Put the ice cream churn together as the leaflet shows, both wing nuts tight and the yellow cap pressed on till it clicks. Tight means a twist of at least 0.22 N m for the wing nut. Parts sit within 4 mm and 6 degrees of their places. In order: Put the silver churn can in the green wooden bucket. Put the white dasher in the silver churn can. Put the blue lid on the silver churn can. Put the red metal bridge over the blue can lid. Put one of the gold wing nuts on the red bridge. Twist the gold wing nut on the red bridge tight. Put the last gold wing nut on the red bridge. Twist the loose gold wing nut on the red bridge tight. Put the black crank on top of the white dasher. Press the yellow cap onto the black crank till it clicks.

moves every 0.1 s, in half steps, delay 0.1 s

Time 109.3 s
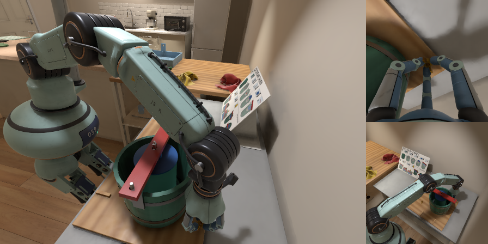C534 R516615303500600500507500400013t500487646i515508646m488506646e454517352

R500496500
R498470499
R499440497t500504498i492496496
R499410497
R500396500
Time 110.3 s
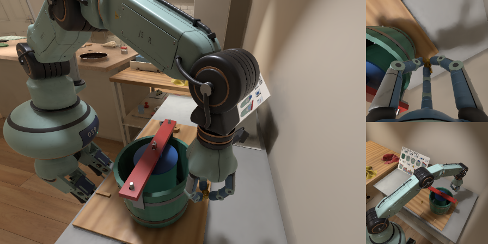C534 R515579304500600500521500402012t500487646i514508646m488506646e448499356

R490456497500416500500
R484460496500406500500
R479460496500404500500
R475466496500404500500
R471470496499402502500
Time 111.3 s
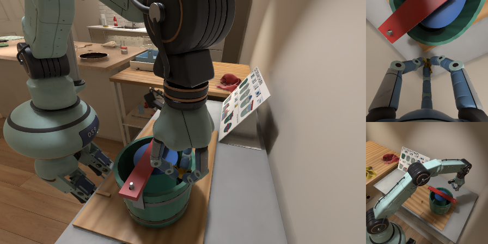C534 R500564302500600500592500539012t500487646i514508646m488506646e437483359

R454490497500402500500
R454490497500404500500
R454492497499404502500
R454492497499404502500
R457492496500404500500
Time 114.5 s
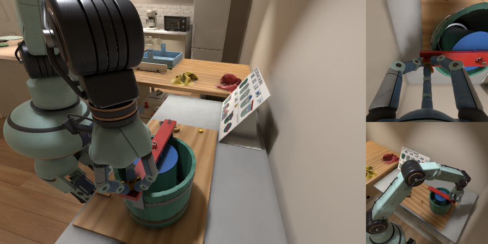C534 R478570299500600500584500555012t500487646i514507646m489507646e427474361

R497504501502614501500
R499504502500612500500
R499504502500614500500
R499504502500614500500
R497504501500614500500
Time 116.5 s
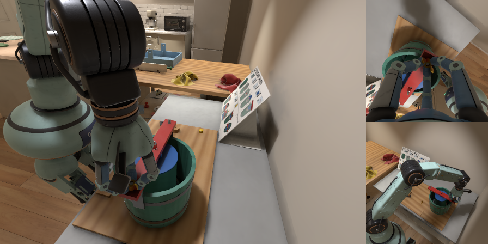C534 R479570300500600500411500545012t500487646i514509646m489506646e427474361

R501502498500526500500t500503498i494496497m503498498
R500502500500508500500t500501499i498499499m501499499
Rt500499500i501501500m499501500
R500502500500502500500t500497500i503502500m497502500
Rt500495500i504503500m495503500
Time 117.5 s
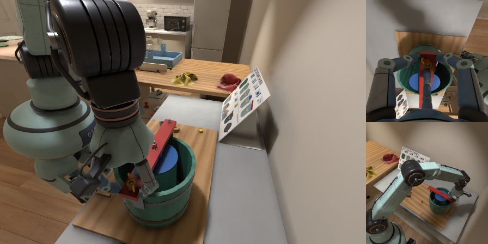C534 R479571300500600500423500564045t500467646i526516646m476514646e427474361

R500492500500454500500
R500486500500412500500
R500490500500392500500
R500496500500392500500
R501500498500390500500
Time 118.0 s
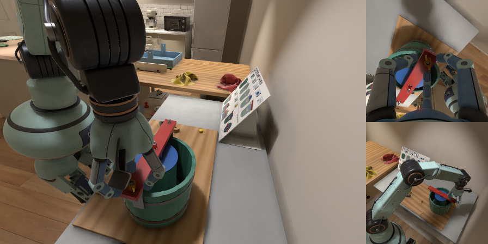C534 R479569300500600500400500505045t500469647i526515646m474515646e427473362

R500500500500390500500
R498500499500390500500
R500500500500392500500
R500500500500390500500
R500500500500390500500
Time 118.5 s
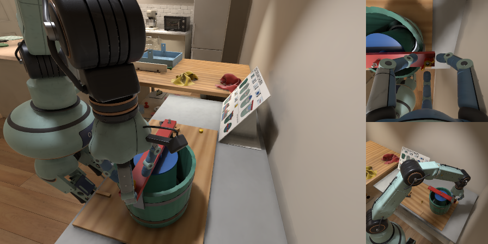C534 R479569300500600500436500423045t500469647i526515646m474515646e427473362

R500500500500388500500
R500500500500388500500
R500500500500390500500
R500500500502390501500
R500500500502390501500
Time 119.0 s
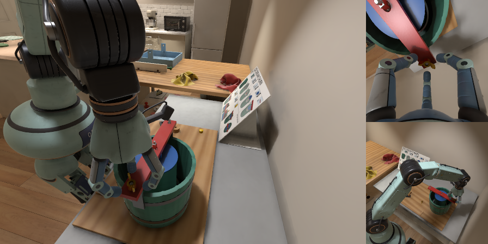C534 R479569300500600499534499406045t500469647i526515646m474515646e427473362

R499500497500390500500
R498500499500390500500
R500500500500390500500
R500500500500390500500
R500500500500390500500
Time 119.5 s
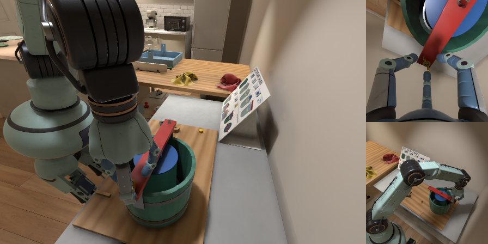C534 R479569300500600500600500491045t500469647i526515646m474515646e427473362

R500500500500390500500
R500500500500390500500
R500500500500390500500
R500500500500390500500t500505500i497498500m504498500
R500502500500390500500
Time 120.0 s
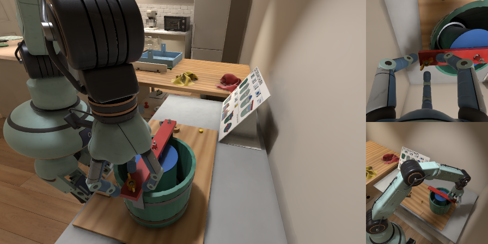C534 R478569300500600500567500575045t500469647i526515646m474515646e427473361

R498504499500398500500t500505500i497498500m504498500
R499504497500438500500t500505500i496498500m504498500
Rt500505500m504498500
Rt500505500i496498500m504498500
R500500500500504500500t500505500i496498500m504497500
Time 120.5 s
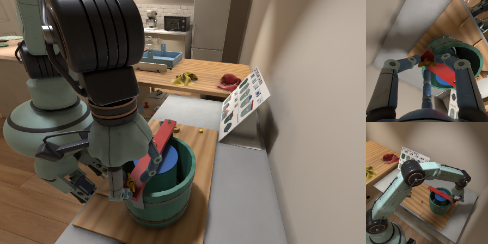C534 R478569300500600500504500600032t500477647i522512646m479512646e427474361

Rt500505500m504497500
R500500500500512500500t500505500i496498500m504497500
R500500500500552500500t500505500m504498500
R500500500500594500500t500505500i496498500m504498500
R502502501500616500500t500505500m504498500
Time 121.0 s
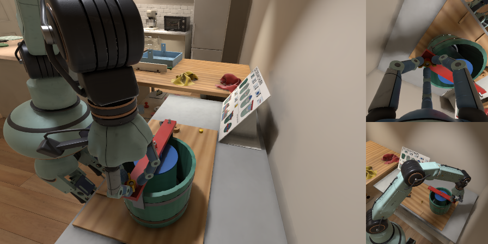C534 R478569300500600501522500598019t500485647i518509647m485509646e427474361

R502502501500618500500t500500499i494499500m504497500
R502502501500618500500t500500499i494499500m499500500
R502502501500618500500i493498499m499500499
R502502501500620500500i492498499
R500502500500620500500i492498499
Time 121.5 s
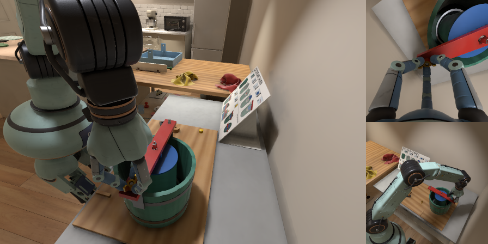C534 R478569300500600500597500526016t500485647i516507648m486507647e427474361

R501502498500620500500i492498499
R501502498500618500500i491498499
R501502498500620500500i491498498m500501500
R499502497500620500500i490498498
R499500497500620500500t500504498i491499496m505498498
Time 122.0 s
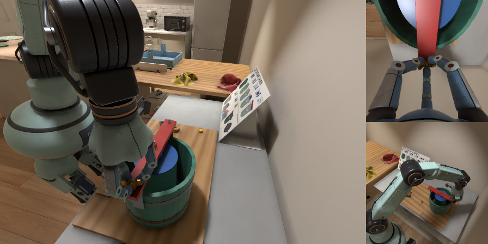C534 R479570300500600500565500424014t500485647i513503649m485508646e427473361

R499500497500620500500t500507497i487498494m509494496
R496500498500618500500t500509496i484497491m512492494
R496500498500620500500
R496500500500618500500i485498492
R496500500500618500500m510492494
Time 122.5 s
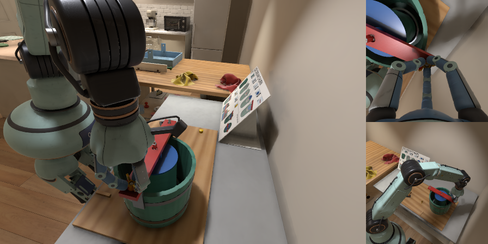C534 R479570300500600500451500413010t500488646i511501647m486508646e427474361

R497500501500620500500
R497500501502620501500i484499493
R496500503502618501500
R498500504500618500500t500505498i489498495m507493496
R498498504500620500500t500502499i496500498m502498499
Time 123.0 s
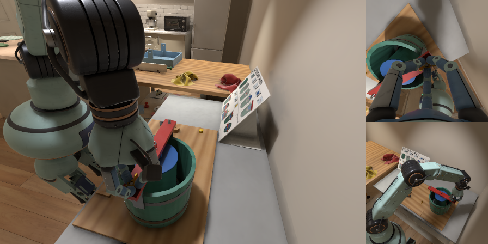C534 R479570299500600500400500505010t500488646i511501647m487508646e427474361

R500498504500612500500t500499500i501501500m499501500
R500500504500568500500t500497500i502502500m497502500
R500500504500524500500t500495500i503504500m495502500
Rt500482500i516514498m485508500
Rt500485500i518516497m489505500
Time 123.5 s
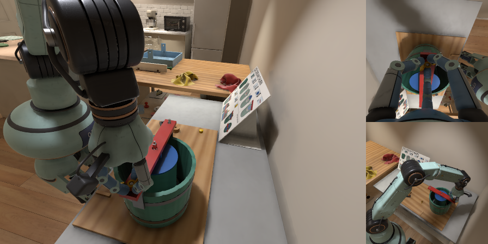C534 R479570300500600500424501565017t500485646i515500648m485510646e427474361

Ri517516497
Rt500497500i509513498
R500498500500494500500i499503501
R500496500500456500500i494499502
R500496500500414500500i494496502
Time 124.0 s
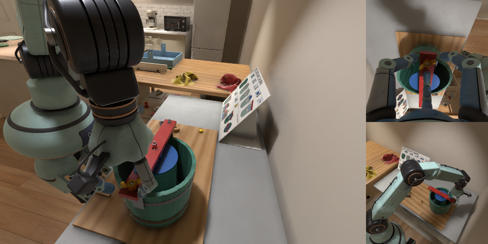C534 R478570300500600500422500563050t500470646i533519645m474515646e427473362

R499496497500394500500
R501498498500392500500
R500500500500392500500
R500500500500388500500
R500500500500390500500
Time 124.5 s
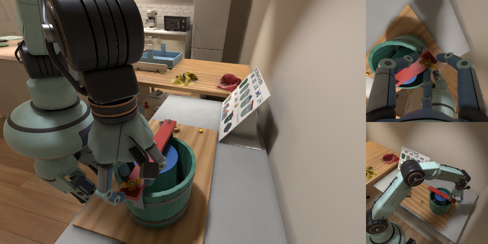C534 R479569300500600500403500477045t500470646i527515647m474515646e427473361

R500500500500392500500
R500500500500390500500
R498500499500390500500
R498500499500390500500
R498500499500390500500
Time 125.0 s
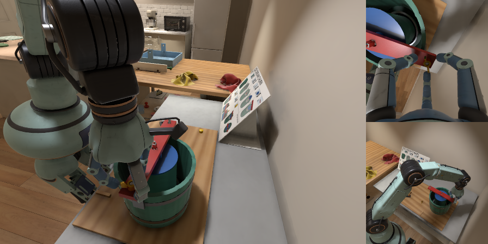C534 R478569300500600500480500402045t500470646i527515647m474515646e427473361

R500500500500390500500
R500500500500390500500
R500500500500392500500
R500500500500390500500
R500500500500390500500
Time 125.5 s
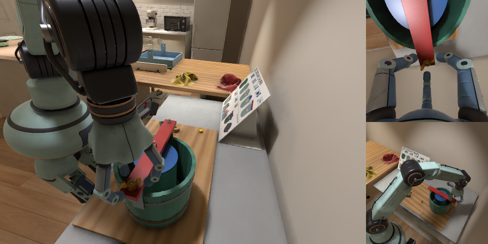C534 R478569300500600500573500432045t500470646i527515647m474515646e426473361

R500500500500390500500
R500500500500390500500
R500500500500392500500
R500500500500392500500
R500500500500390500500
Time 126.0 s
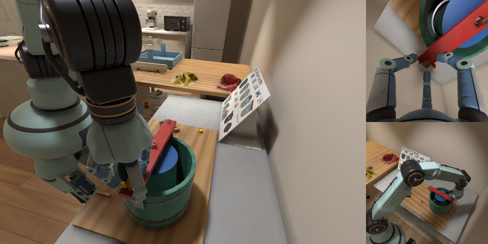C534 R478569300500600500596499528045t500470646i527515647m474515646e427473361

R501498498500390500500
R501498498500390500500
R500500500498390499500
R501500503498390499500t500504500i496498500m503498500
R501502503500390500500
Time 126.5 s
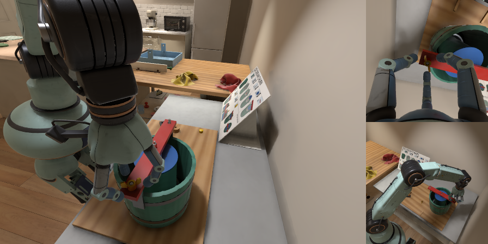C534 R478569300500600501535499594045t500470646i527515647m474515646e427474361

R502504501500398500500t500504500i496498500m503498500
R501504498500438500500t500504500i496498500m504498500
Rt500504500i496498500
R500502500500500500500t500504500i496498500m504498500
R500502500500504500500t500504500i496497500m504498500
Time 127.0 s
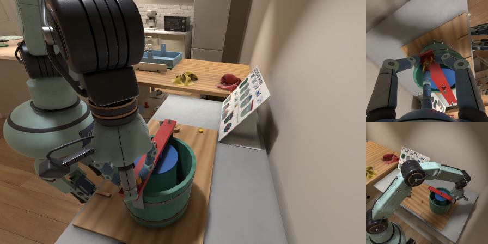C534 R478569300500600501468499595033t500476646i521512647m478512646e427474361

R500500500500504500500t500504500i496497500
R498500499500512500500t500504500i496497500m504498500
R497500501500552500500t500504500i496498500
R499500502500594500500t500504500i495498500m504498500
R500500500500612500500t500504500i495498500m504496500
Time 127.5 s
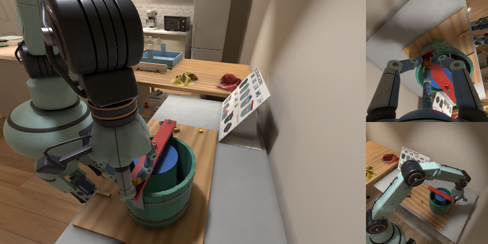C534 R478570300500600501495499600021t500483646i515509647m483512647e427474361

R501502498500616500500t500504500i495497500m504495500
R499502497500618500500t500499500i495497500m504495499
R501500498500618500500i500499499m505494499
R499500497500620500500m505494499
R498502499502618501500i500500499m505494499
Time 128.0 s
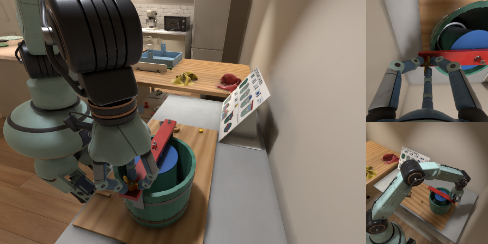C534 R479570300501600500580499560017t500483647i512507648m486511648e427473361

R497502501502616501500m506493499
R497502501500618500500m506493499
R497500501500618500500m506493498
R497500501502618501500
R497500501502618501500t500504498i495497497m507492495
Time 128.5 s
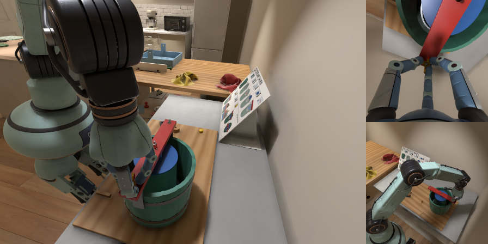C534 R479570300501600500590499455014t500483647i513507647m490510649e427473361

R497500501500618500500t500507497i491495495m510489492
R496500503500618500500t500509496i489493494m513488491
R498500504500618500500m511489492
R498500504500618500500
R498500504500616500500i490495495m510488493
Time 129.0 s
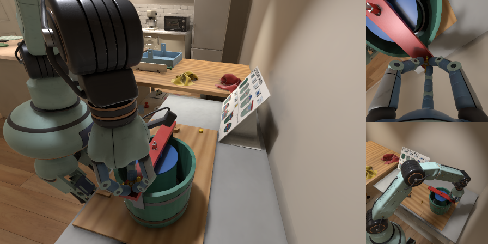C534 R478570299500600499501499400010t500484646i511506646m493509647e427474361

R500500504501618498500
R500500504501618498500m509488493
R503500504500618500500
R503500504500618500500
R504500502500618500500
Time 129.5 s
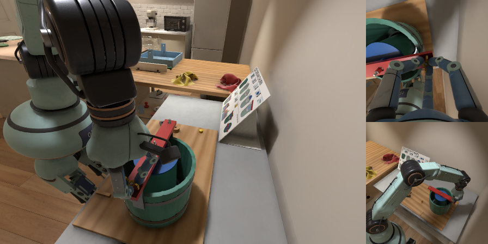C534 R478570300500600499407500464010t500484646i511506646m493509647e427473361

R504498500500618500500t500506498i493496497m508492495
R504500500500618500500t500502499i498499499m502497498
R503500499500608500500t500499500i501500500m499500500
R503500499500568500500t500496500i503501500m497501500
R503500499500526500500t500494500i504502500m495501500
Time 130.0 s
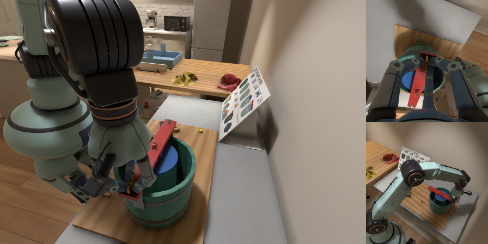C534 R478570300499600500421500561013t500484646i512507646m493512648e427474361

Rt500484501i515509500m479507499
Rt500489500i513508500m477508498
Rt500493500m478507497
Rm486501498
R500500500500492500500m499497500
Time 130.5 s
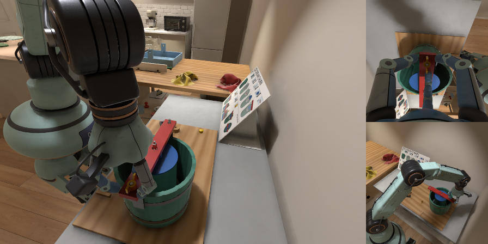C534 R478570300500600500424500565047t500470646i525515646m470520645e427474361

R500498500500454500500m504496501
R500494500500416500500m506497501
R500496500500396500500m504498501
R499498502500392500500
R500500500500392500500
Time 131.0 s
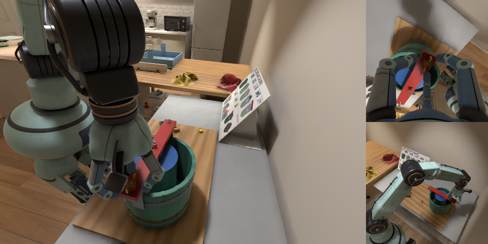C534 R478569300499600500400499507045t500470646i526516646m473516646e427473362

R501500498500394500500
R501502498502394501500
R500502500502390501500
R500500500501390498500
R499498502501394498500
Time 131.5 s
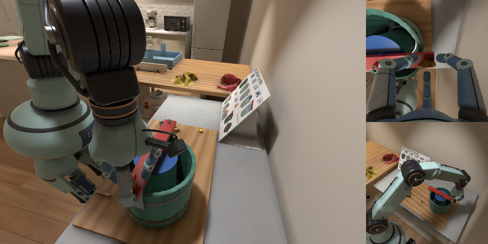C534 R478570300499600500433499425045t500470646i526516646m473515646e427474361

R499498502500392500500
R499500502500394500500
R500500500500394500500
R498500499500392500500
R500500500500392500500
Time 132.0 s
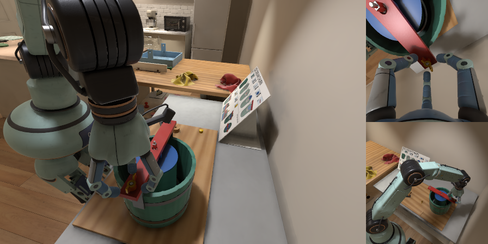C534 R478569300500600500537500407045t500470646i526516646m473515646e427473362

R500500500500392500500t500504500i497498500m504498500
R500502500500392500500
R497506501500400500500t500504500i497498500m504498500
R499504502500440500500t500504500i496498500m504497500
Rt500504500i496498500m504497500
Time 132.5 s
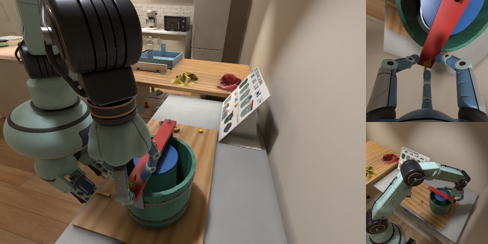C534 R478570300501600500597500476037t500474646i523514646m477513646e427473361

R500500500t500504500i496498500m504497500
R500500500499502502500t500504500i496498500m504498500
R501500498500504500500t500504500i496498500m504498500
R503500499500512500500t500504500i496497500m505497500
R501500498500548500500t500504500i496497500m505497500
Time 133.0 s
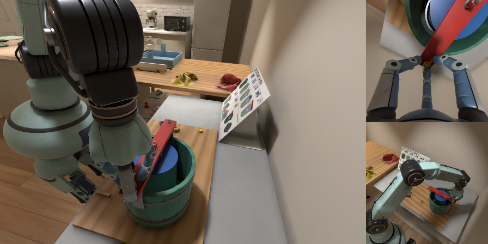C534 R478570300500600500597500478025t500480646i518511646m482510647e427473361

R502500501500586500500t500504500i496497500m505497499
R500500500500606500500t500504500i496498500m505496499
R497500501500612500500t500504500i496498500m505495499
R497500501500612500500t500499500i496498500
R500500500500610500500i500499500m505494499
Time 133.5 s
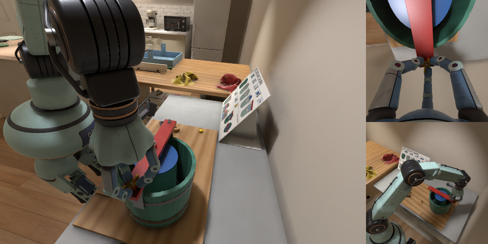C534 R478570300500600500556500417016t500485647i513508647m487511648e427474361

R500502500500608500500m506493499
R499502502500608500500
R498502504501610498500i500501500m506493499
R501502503501610498500i499500500m505493498
R501502503500610500500t500504498i494497497m506492495
